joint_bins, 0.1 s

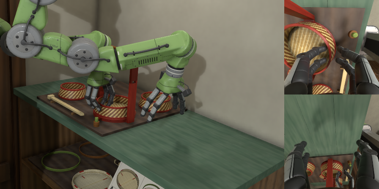R joints 36 -18 81 42 134 145 -85, 427 -391 929, 2 21 -98, -100 9 0, 126, tips 18 -74 147, 18 74 147, -18 74 147, -18 -74 147. L joints -46 -19 70 50 38 -120 87, 383 -98 867, 8 -1 -100, -100 -1 -8, 24, tips 19 20 146, 18 -21 146, -18 -21 146, -18 19 146. Torso joints 747. Base. Camera -482 -1199 1405, 67 67 -33, 73 -68 8

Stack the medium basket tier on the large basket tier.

128 128 128 128 128 128 128 255 128 128 128 128 128 128 128 128 128 128 128 128 128 121 139 132 132 119 131 49 128 128 128 128 128 128 128 128 128 128 128 128 128 128 128 128
